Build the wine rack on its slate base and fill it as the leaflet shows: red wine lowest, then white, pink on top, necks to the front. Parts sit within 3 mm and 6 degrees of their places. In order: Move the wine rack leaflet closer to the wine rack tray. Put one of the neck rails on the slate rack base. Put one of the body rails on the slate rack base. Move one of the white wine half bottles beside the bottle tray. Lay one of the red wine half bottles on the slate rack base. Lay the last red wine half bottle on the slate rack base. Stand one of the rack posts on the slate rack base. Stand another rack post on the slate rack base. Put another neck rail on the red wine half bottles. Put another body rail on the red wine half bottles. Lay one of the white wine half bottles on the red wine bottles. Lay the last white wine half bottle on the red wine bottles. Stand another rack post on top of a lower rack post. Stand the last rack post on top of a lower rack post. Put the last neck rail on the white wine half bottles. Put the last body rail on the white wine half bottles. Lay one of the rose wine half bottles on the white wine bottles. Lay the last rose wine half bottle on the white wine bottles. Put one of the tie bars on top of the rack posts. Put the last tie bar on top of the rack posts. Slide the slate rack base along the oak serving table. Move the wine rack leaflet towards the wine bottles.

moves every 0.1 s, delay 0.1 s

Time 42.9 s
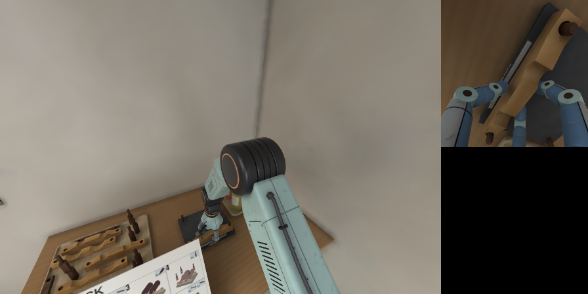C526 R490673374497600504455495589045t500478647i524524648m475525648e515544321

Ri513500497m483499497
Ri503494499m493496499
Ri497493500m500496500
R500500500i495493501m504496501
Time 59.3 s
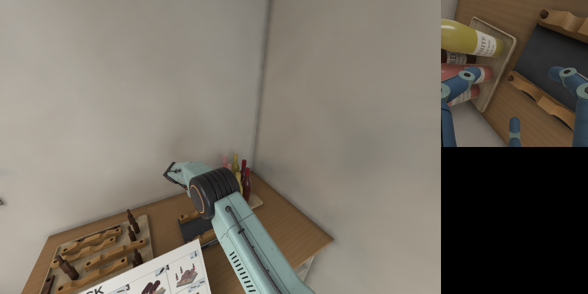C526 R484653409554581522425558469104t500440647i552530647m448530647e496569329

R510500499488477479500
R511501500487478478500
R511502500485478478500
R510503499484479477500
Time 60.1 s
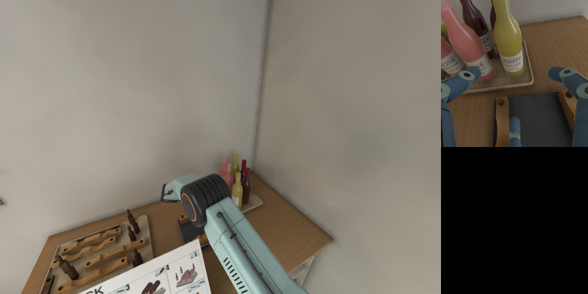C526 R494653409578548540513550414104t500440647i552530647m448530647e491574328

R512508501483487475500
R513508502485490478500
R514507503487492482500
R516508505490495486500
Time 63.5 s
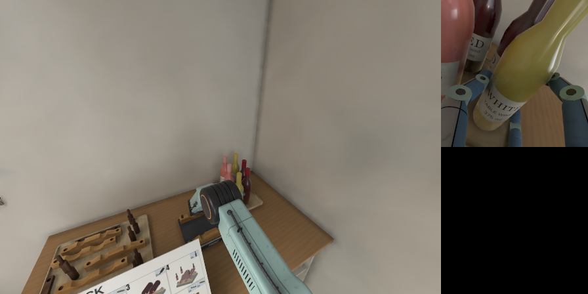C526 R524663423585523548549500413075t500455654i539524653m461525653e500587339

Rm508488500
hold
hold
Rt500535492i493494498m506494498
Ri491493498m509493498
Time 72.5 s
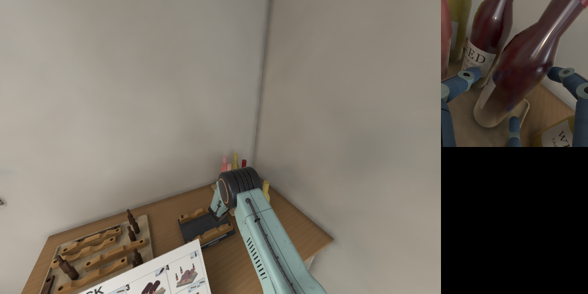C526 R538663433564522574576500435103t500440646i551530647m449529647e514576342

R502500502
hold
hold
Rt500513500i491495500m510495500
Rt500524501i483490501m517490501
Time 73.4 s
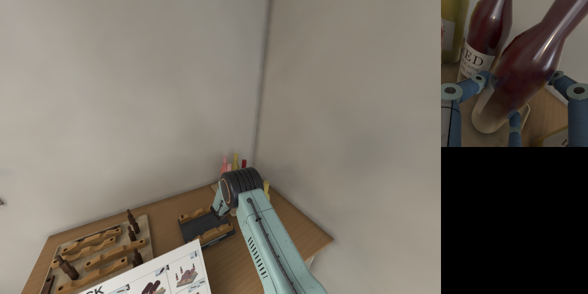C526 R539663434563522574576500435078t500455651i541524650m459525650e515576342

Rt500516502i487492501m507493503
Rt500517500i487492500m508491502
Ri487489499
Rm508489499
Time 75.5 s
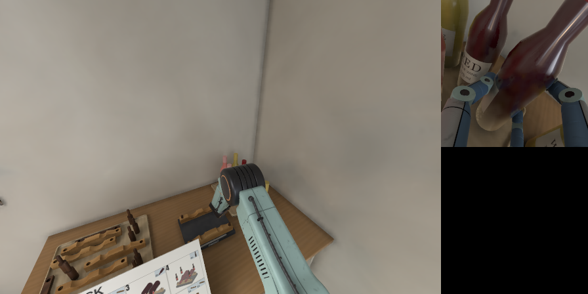C526 R538658433563524574576500435068t500462654i531526652m462529653e515572340

R475483480497500516500
R476484483497501522500
R479485487497503525500
R480488489498505526500
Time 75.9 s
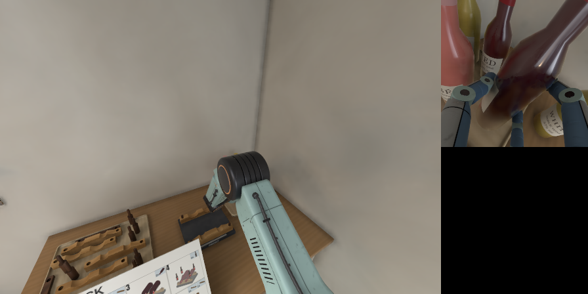C526 R527652425555542572573517434068t500462654i531526652m462529653e513558332

R481489490499507525500
R482490491500508525500
R483492492500510524500
R484493492500511523500
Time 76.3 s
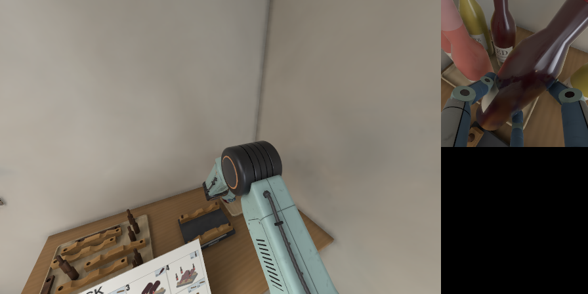C526 R520649421544560567558538428068t500462654i531527652m462529653e516548324

R485494492500512523500
R486494492500514522500
R487495493500515521500
R487496493500515521500
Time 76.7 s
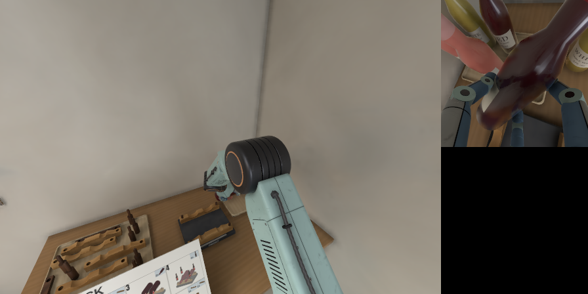C526 R512647417532574559523554419068t500463654i531527652m462529653e517543321

R488497493499516521500
R488497494499516519500
R488497494498517519500
R488498494498518518500
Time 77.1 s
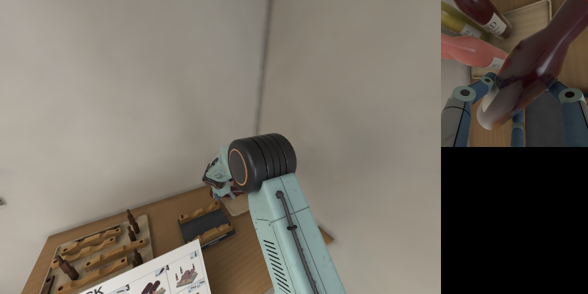C526 R506647414521583551486555417068t500463654i531527652m463529653e519541319

R488498494497518518500
R489499493497518517500
R489499494496518517500
R488499493495519517500
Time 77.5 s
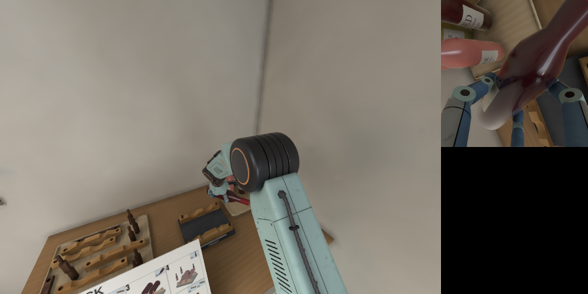C526 R501647412511590543451543424067t500463654i531527652m463529653e520540318

R488500493494519516500
R487501493493518515500
R486502493492518515500
R485505492492517514500
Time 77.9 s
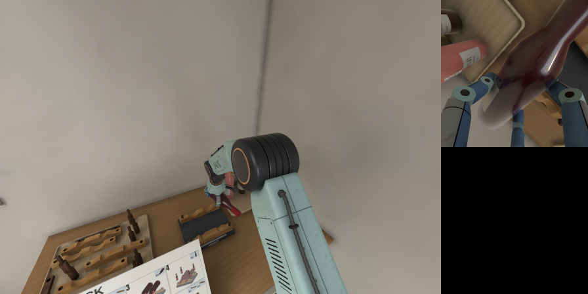C526 R496648409501594534426523437067t500463654i531526652m464529653e521541320

R483509491492514512500
R483515490493510510500
R486520492496505506500
R492522495
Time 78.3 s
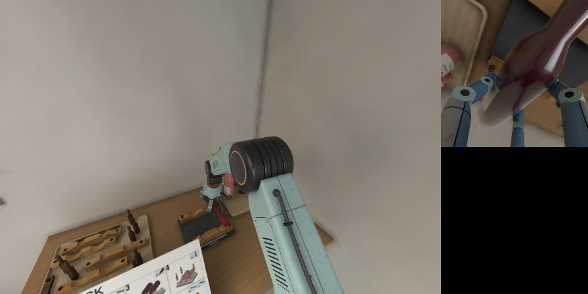C526 R487654405489597523411501455067t500462654i530526652m464529653e520544322

R496518497
R499510499
R500503499
hold
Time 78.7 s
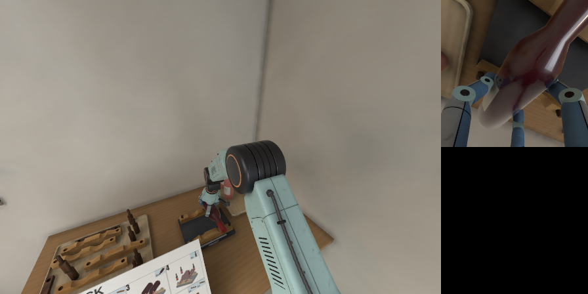C526 R486661404488597523411500455067t500462654i530526652m464529653e518548325

hold
R501498500
R501499500
R500502499
R499506499
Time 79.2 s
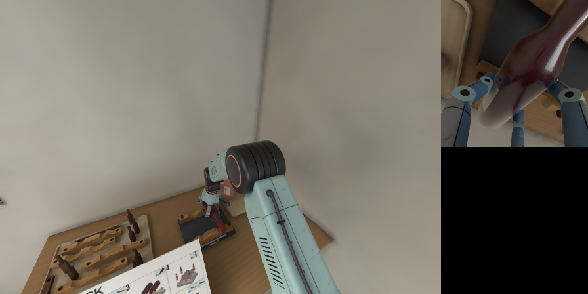C526 R486662404488597523411500455067t500462654i530526652m464529653e518548325

R500508499
R500509499
R500508499
R500506500501500501500
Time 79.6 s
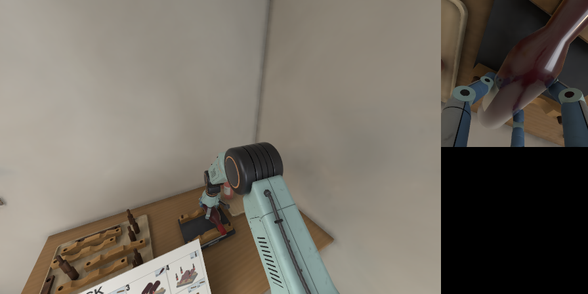C526 R486665404488597523411500454067t500462654i530526652m464529653e517550327

R501503500
R501501499500500500500
hold
hold
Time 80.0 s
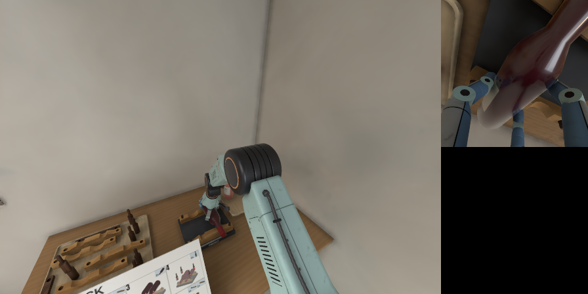C526 R485668404487596524411499455067t500463654i530526652m464529653e517551328

Rt500488499i519511500m483510499
Rt500490496i522509500m478509498
Ri523507499m477508497
R500502501t500491495i518505497m487502496
Rt500493496i511502496m492501496
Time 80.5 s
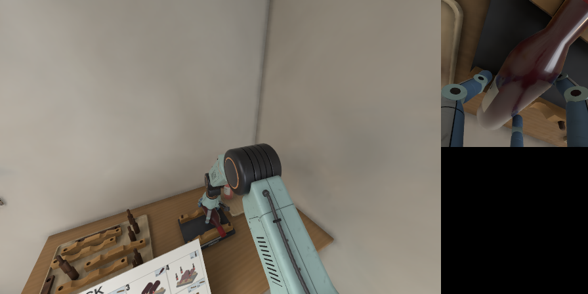C526 R486668404488596523411499455097t500454651i548534652m446536652e517551328

Rt500498497i506501496m495500497
Rt500502499i503500497m499499498
Rt500504499i500499498m501498498
Ri500499499m503497499
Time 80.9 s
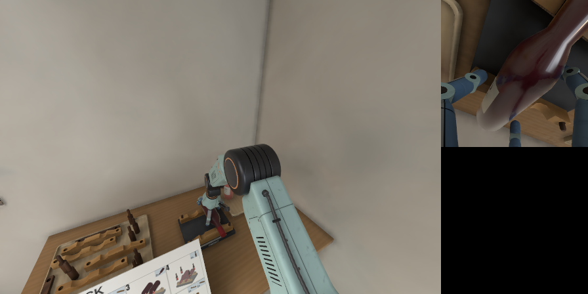C526 R486669404488596523411500454110t500449647i558535648m439536649e517551328

Rm504497498
Rt500501500
hold
R500499500
R501494498
R502487497
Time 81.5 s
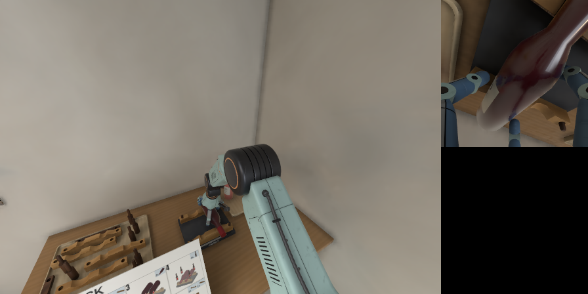C526 R485669404488596523411500454103t500453647i558534647m445532646e517551328

R503477495
R504469495500501500500
R506460503500504502500
R509453512500509505500
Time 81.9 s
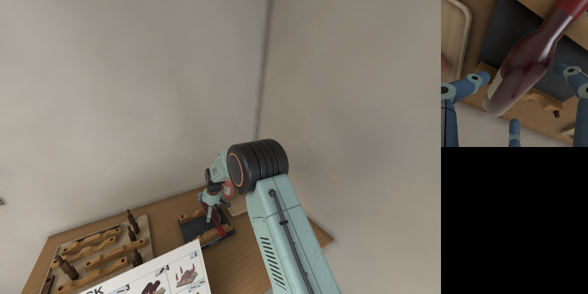C526 R487659402488596524411500455103t500453647i558534647m445532646e519545323

R511449519501515510500
R512448523501521514500
R514450525500525517500
R514454525500526519500
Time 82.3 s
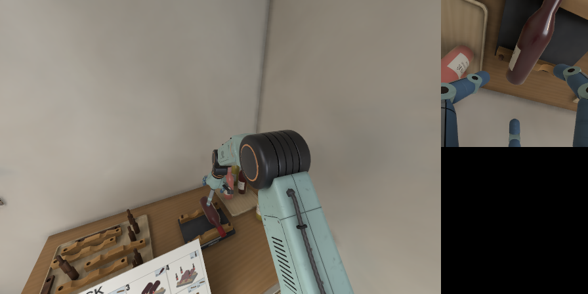C526 R491638410480594528404487475103t500453647i558534647m445532646e525538318

R515457526499526520500
R516459527498526521500
R519462527497525522500
R522465528496524522500
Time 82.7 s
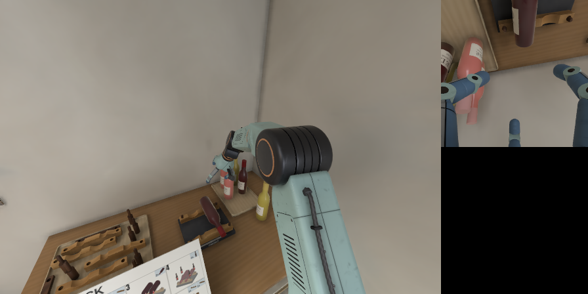C526 R497618421466586537410459514103t500453647i558534647m445532646e532536317

R525470528495523523500
R528476527494522524500
R532485525493522524500
R535493524492521524500
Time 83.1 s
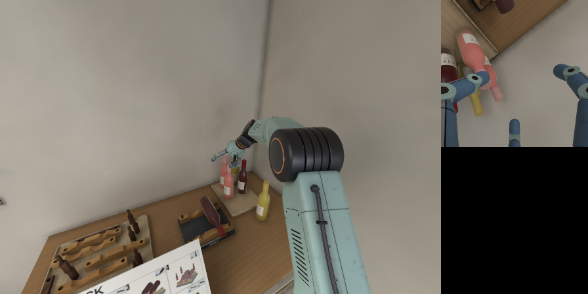C526 R506606432455577544434438542103t500453647i558534647m445532646e540538320

R535504521491520525500
R534512517490520525500
R532518512488519525500
R530522508488518524500
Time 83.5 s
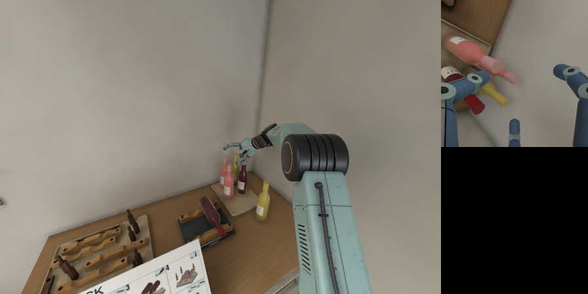C526 R520604442443565551477429566103t500453647i558534647m445532646e548544326

R528526507487517524500
R526529505486516525500
R526534503486514526500
R525537501485513527500
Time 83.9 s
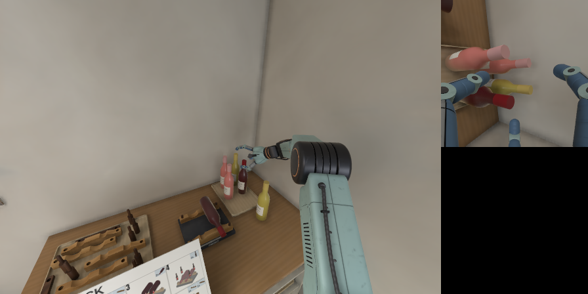C526 R534615446435552556526447580103t500453647i558534647m445532646e557551332

R524543500485512526500
R524548500486510525500
R523551500488508521500
R521549500491505516500
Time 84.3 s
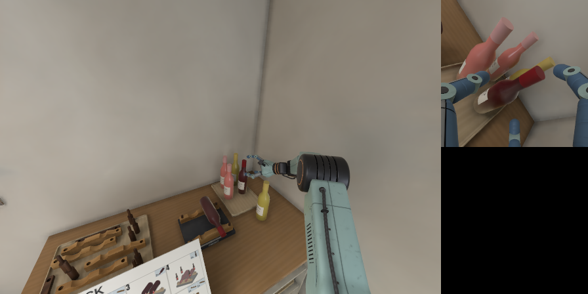C526 R545633446428537558556482581103t500453647i558534647m445532646e566565339

R516544500494503510500
R512537501497502505500
R509528504499502502500
R506520506
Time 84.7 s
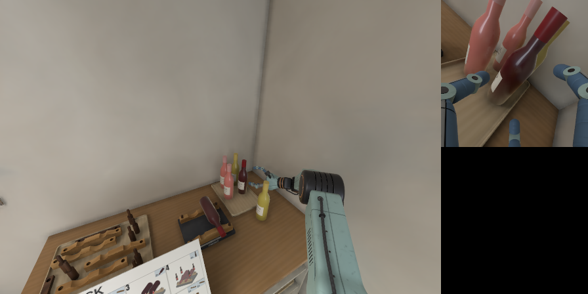C526 R551650446425531558561500579103t500453647i558534647m445532646e573581344

R501511506500501499500
R498504505
R498501503
hold
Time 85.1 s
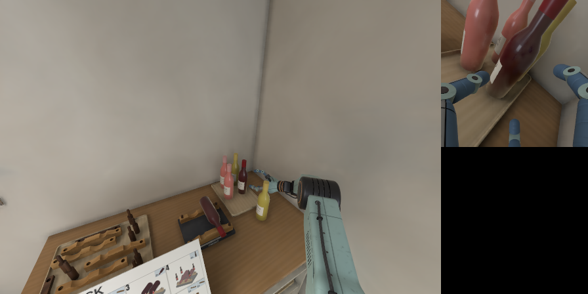C526 R553658448426531559563500578103t500453647i558534647m445532646e574587346

R500500500501500500500
hold
hold
R497501503t500487500i497498500m503498501
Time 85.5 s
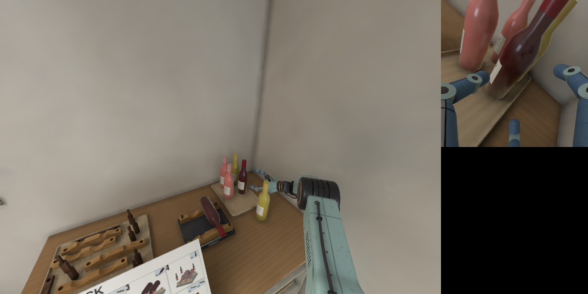C526 R553658449426530560563500578103t500453647i558534647m445532646e574588346

R493502507
R486505512i497498500
R480507515499501500500i497498500
R478508517i501500500m499500500
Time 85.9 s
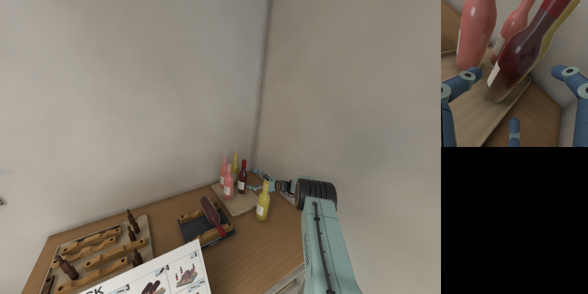C526 R550659452426530560562500578107t500441647i555532647m447530647e572590347

R480507517t500504500i496497500m504497500
R484507514t500500499i498498500m501500500
R488505510t500504500i494496500m506497500
R491503507t500498500i499500500m499501500
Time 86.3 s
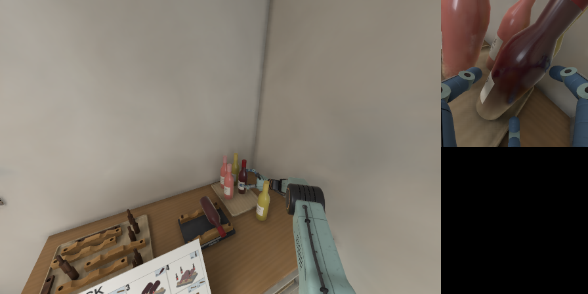C526 R541662459426531560563500578102t500442647i553530647m449529647e567598350

R495502504
hold
R500500500
R500500500t500499500
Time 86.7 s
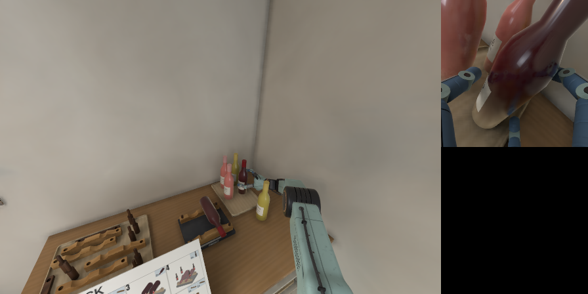C526 R539663461426531560563500578103t500441647i551530647m449530647e566600350

hold
Rt500511500i491494500m509495500
Rt500525500i483490500m518490500
Rt500515505i491495504m509495504
Rt500512504i492496504m508495504
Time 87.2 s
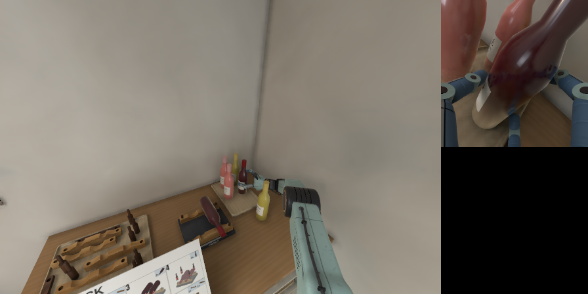C526 R539663461426531560563500578086t500450647i545526647m455526647e565600350

Rt500508505i492495503m508495503
Rt500512503i488493501m507494503
Rt500516501i487492500m507493502
Ri487492500m508491502
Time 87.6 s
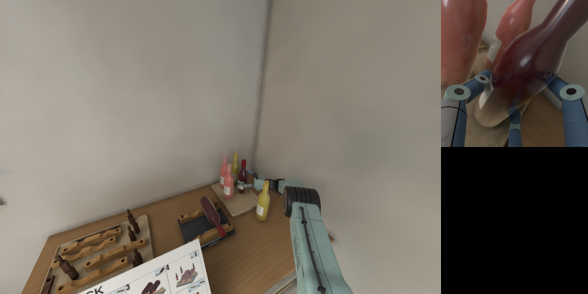C526 R539663461426531560563500578071t500456654i535521651m461524652e565600351

Ri486490499
Rt500515499i488489498
Ri490490498
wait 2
Rt500535491i488491496m506495498
Rt500536491i486489496m508494498
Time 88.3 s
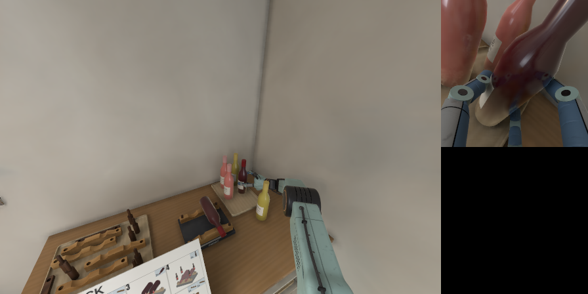C526 R539663461426531560563500578068t500456655i532520653m462523654e565600351

Rt500534492m508493498
Rt500529493i487482496m509488499
Rm509486499
hold
Ri488482496
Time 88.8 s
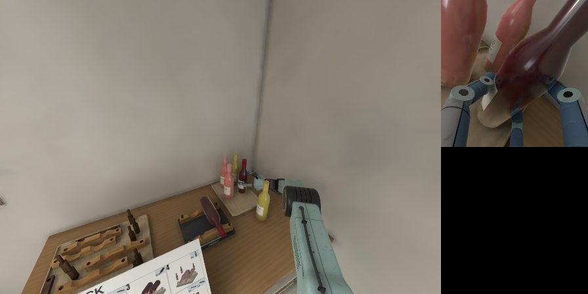C526 R539663461426531560563500578067t500462654i531525652m462528653e565600351

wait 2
R501495501
R501488500
R500476500501499499500
R499465498502499498500
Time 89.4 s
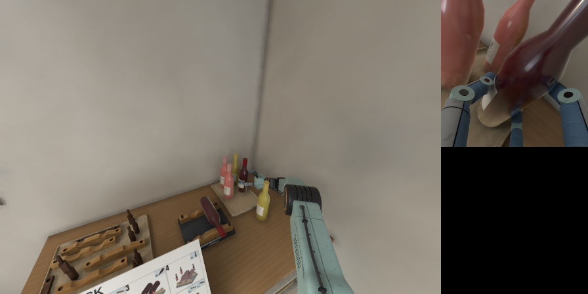C526 R539661460426531560563500578067t500462654i529526652m461528653e565598350

R499452495504498495500
R498445491505497491500
R496445483505497487500
R493450474505496484500
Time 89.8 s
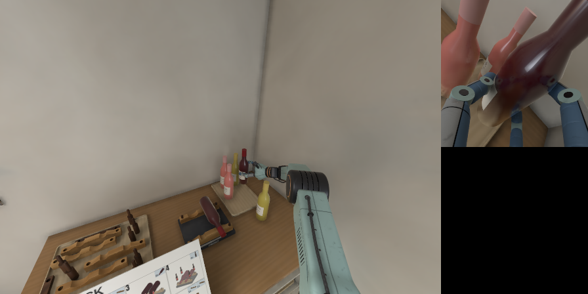C526 R538643459427534560561491579067t500462654i529526652m461528653e564581346

R488458465505494481500
R483467458504493479500
R479479453504492478500
R476489450504491478500
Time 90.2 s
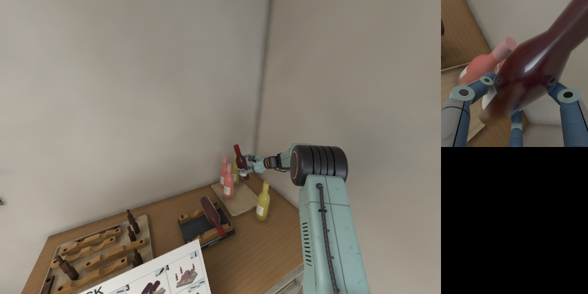C526 R534625445435549558550470581067t500462654i529525652m461528653e557553334

R474496451503490478500
R474500457504489478500
R473503463504487479500
R473504467505485480500
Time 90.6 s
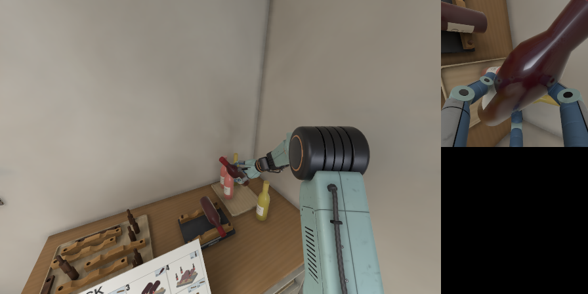C526 R524624425446565554525451584067t500462654i528525652m461528653e548536318

R475505472505485481500
R477505476505484482500
R478506480505483482500
R479506482506482483500
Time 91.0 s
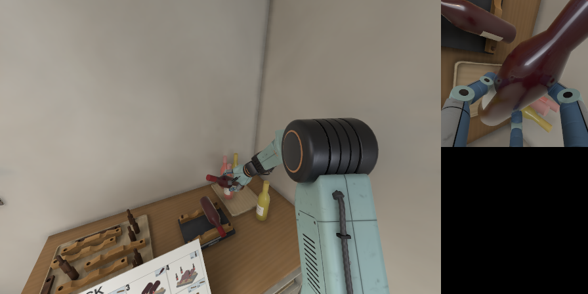C526 R512627411456576548486441580066t500462654i528525652m461528653e541530310

R481506484505482484500
R482505486505482485500
R483505487506482485500
R483506489506481485500
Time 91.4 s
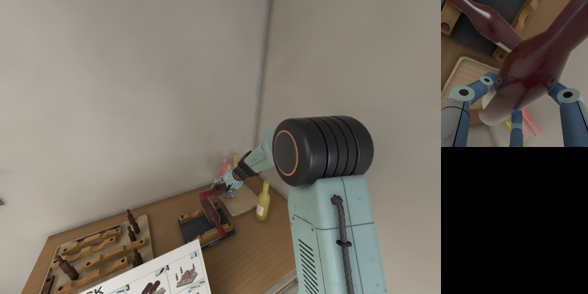C526 R504630405462581544455442568066t500462654i528525652m461528653e536529307

R483506490505480485500
R484506491504481486500
R485505492504481487500
R485505493505480487500
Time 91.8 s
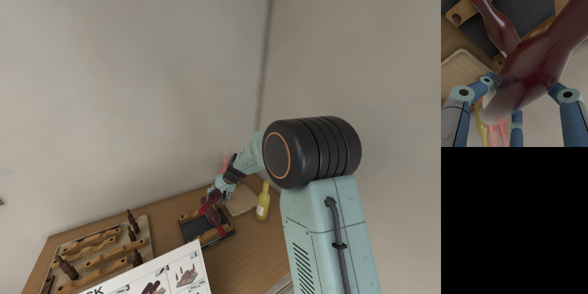C526 R496634400469586540424452543066t500462654i528525652m461528653e532529306

R485506493505479487500
R485507493504479487500
R484508494503479487500
R483508495503480487500
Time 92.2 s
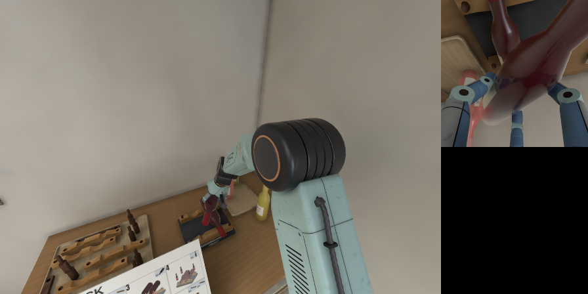C526 R490637398473589538408465517066t500462654i528525652m462528653e528530307

R480510495503479488500
R478512495502479488500
R475516495502479488500
R472519495502479489500
